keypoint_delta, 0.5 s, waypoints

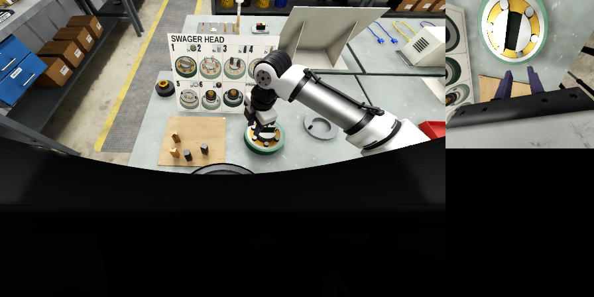R 112 443 311, 0 100 0, 41 0 -91, 32. Base. Head 0 63. Camera 557, 0 89 45, 100 0 0

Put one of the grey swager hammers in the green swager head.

R444483487512500503486500496 B500500500
